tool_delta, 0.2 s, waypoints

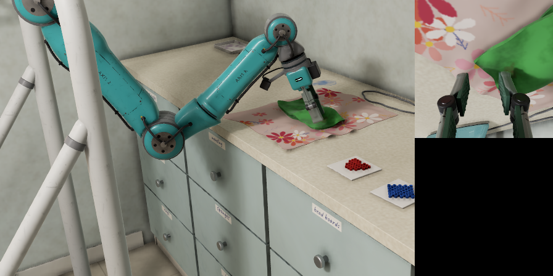R 232 553 1366, 36 93 -9, 24 0 97, 36. Camera 600, -3 40 92, 100 9 0

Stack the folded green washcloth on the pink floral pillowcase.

R500500501501500501500
